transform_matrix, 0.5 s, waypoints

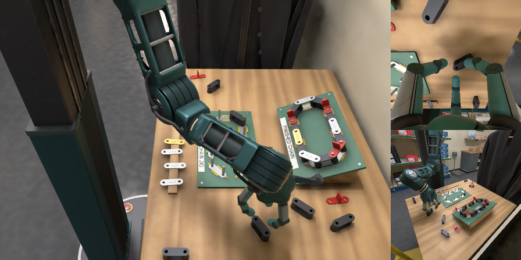R 361 -256 58, 0 0 -100, -55 -84 0, 40, tips 0 -28 152, 24 14 152, -24 14 153. Base. Camera 177 -681 752, 4 71 -70, 100 -5 1
matrix: 0.835 -0.550 -0.002 0.361 -0.550 -0.835 0.005 -0.256 -0.004 -0.003 -1.000 0.058; gripper: 0.040; thumb: 0.000 -0.028 0.152; index: 0.024 0.014 0.152; middle: -0.024 0.014 0.153
base: 0.000 0.000 0.000

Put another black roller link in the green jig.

matrix: 0.835 -0.550 -0.002 0.362 -0.550 -0.835 -0.002 -0.293 -0.001 0.003 -1.000 0.045; thumb: 0.000 -0.029 0.153; index: 0.025 0.014 0.153; middle: -0.025 0.014 0.153
